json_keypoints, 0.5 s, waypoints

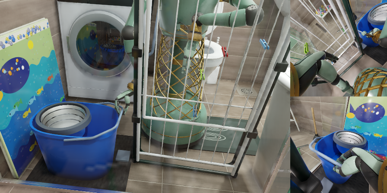R 318 -263 304, 57 14 -81, 13 -99 -8, 0, tips 13 35 103, 17 48 106, 4 44 103. L 222 -1 527, -35 -6 -93, -94 8 35, 81, tips 13 10 103, 18 -89 104, 3 -89 105. Camera 1219 -108 895, -88 -5 -48, -9 99 5
{"right": {"points": [248.8, -279.7, 400.8, 316.4, -253.2, 304.6, 319.0, -273.0, 303.1], "thumb": [12.7, 35.2, 102.7], "index": [17.0, 48.1, 105.5], "middle": [3.5, 44.2, 103.4]}, "left": {"points": [263.7, 7.0, 638.8, 174.6, 3.4, 544.1, 268.7, -4.6, 509.3], "thumb": [12.7, 10.3, 103.3], "index": [17.8, -89.0, 104.3], "middle": [3.5, -89.5, 105.3]}}

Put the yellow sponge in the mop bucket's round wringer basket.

{"right": {"points": [250.1, -281.4, 401.0, 315.9, -243.4, 305.7, 321.8, -285.3, 302.5], "thumb": [12.7, 22.5, 103.8], "index": [16.8, 58.6, 105.2], "middle": [3.5, 56.7, 104.6]}, "left": {"points": [263.8, 7.1, 638.8, 174.6, 3.5, 544.1, 268.6, -4.5, 509.3]}}
